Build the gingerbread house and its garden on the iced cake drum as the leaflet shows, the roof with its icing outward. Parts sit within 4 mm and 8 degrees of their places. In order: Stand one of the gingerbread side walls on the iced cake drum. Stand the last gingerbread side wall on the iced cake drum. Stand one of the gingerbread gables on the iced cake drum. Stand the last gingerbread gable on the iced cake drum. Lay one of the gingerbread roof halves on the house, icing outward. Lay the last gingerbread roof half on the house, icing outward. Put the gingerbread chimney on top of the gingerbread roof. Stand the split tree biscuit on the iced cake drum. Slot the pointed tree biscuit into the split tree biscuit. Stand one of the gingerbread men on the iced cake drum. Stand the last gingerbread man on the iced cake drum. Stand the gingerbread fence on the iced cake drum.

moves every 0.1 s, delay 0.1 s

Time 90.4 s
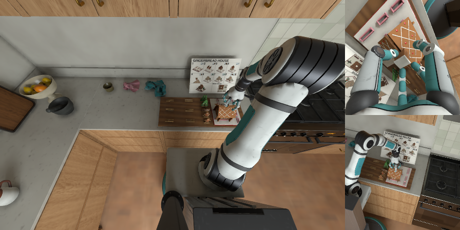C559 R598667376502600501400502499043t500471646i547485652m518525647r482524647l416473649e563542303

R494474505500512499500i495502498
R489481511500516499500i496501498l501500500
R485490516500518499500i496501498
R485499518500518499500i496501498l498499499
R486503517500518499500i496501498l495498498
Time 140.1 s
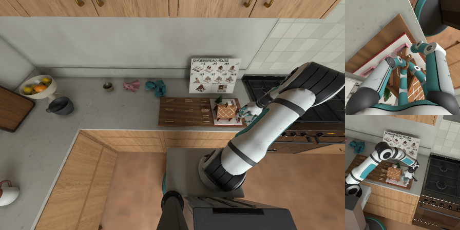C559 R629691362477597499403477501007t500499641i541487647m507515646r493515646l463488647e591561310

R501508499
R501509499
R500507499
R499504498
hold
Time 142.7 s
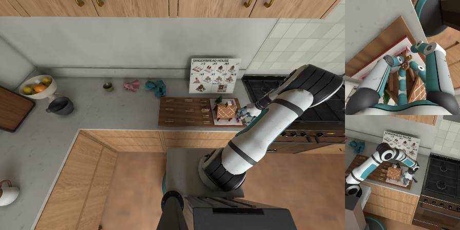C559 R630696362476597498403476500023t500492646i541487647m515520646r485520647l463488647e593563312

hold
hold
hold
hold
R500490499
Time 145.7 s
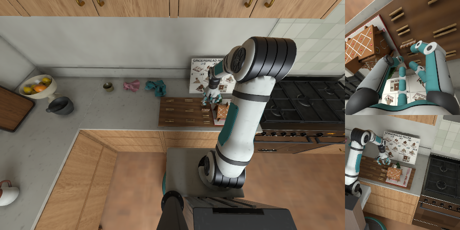C559 R566678386515599496485507599022t500492646i541487647m515520646r485520647l463488647e549545314

R499539499506511498500
R500526498504508499500
R501512498
R501503498
hold
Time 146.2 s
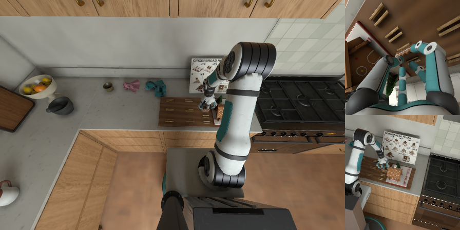C559 R565694386517599500500500600022t500492646i541487647m515520646r485520647l463488647e549553322

hold
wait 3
R502499499
hold
hold
hold
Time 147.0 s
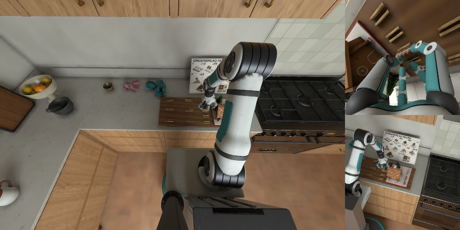C559 R566694386517599500500500600022t500492646i541487647m515520646r485520647l463488647e549553322

Rt500492500m496495500r504495500
hold
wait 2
Rm499499500
hold
hold
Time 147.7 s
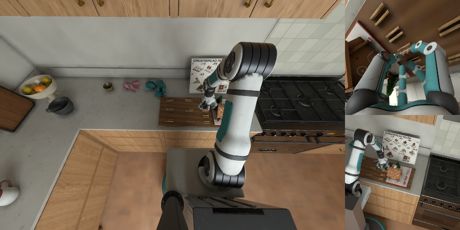C559 R566694386517599500500500600019t500484646i541487647m511515646r489515647l463488647e549553322

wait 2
R501506499
R501513498
R502518498
R502518498
R501515498
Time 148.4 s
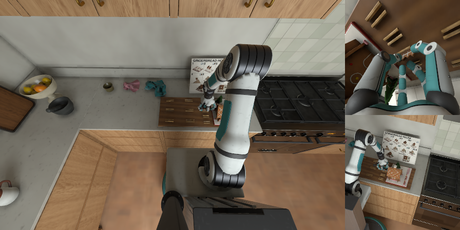C559 R566700386517599500500500600019t500484646i541487647m511515646r489515647l463488647e549555325

R500510499
R500505499
hold
hold
Rt500510499m497495500r503495500
Rt500515494m493490494r507490494
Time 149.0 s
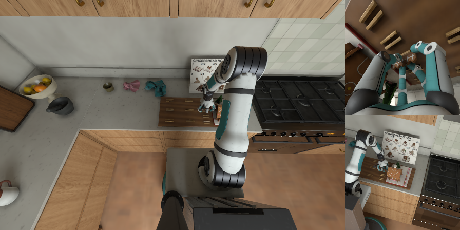C559 R566704386517599500500500600019t500484646i541487647m511515646r489515647l463488647e550558328

Rt500516492m493490493r507490493
Rt500518488m493490493r507490493
Rt500518489m493490493r507490493
Rm494490493r506490493
Rt500515490m494488492r506488492
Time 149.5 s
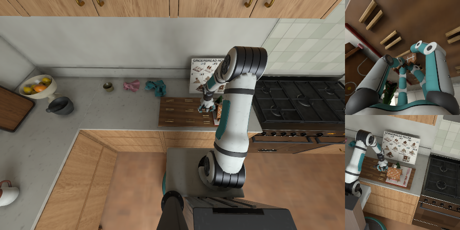C559 R566704386517599500500500600005t500495644i541487647m507512645r493512645l463488647e550558328

hold
hold
R501491499
R501481499
R501468499
R501457498
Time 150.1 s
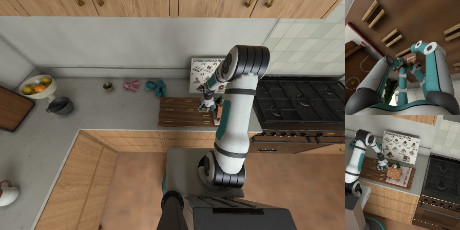C559 R566700386517599500500500600005t500495644i541487647m507512645r493512645l463488647e550556326

R502448498
R504445499500501500500
R512449502500503500500
R522457506500506500500
R529469508499511499500
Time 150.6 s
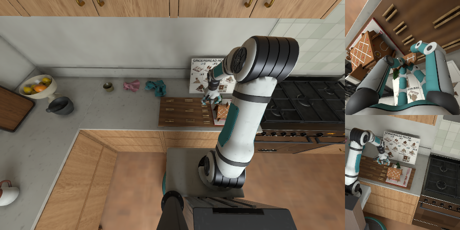C559 R568674386517599501502499600005t500495644i541487647m507512645r493512645l463488647e549544311

R532481508500516499500
R533491509501519499500
R534496509501520499500
R533500509500519499500
R531503508500519499500
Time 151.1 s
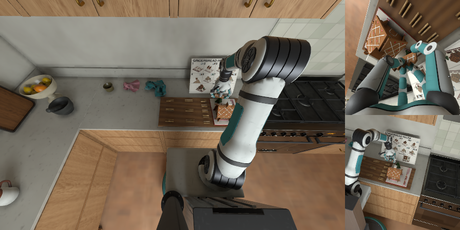C559 R586665392518598495534499594005t500495644i541487647m507512645r493512645l463488647e556546314

R529505507501519499500
R528505507502519499500
R528506507501519499500
R528508507501519500500
R527511507501519500500
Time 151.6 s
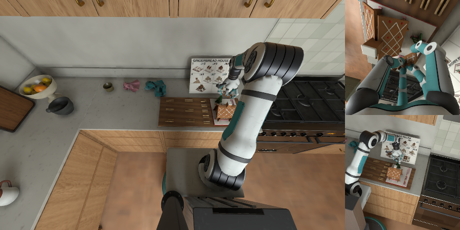C559 R600667396516598491562497578005t500495644i541487647m507512645r493512645l463488647e562552319

R527511507501519499500
R526512507501519499500
R526514506501519499500
R526516505501519500500
R525518505501519500500
